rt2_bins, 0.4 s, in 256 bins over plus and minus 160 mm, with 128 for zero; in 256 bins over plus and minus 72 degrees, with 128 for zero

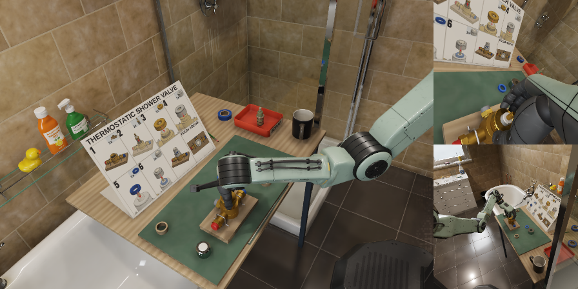R 639 293 925, 1 0 -100, 44 -90 0, 41, tips 20 27 149, 31 88 150, 8 88 149, -14 52 68. Camera 341 872 1691, 37 -67 -65, -91 -41 -9

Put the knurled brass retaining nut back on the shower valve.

0 129 128 129 128 127 125 164 127 115 130 129 135 129 129 135 130 128 128 128
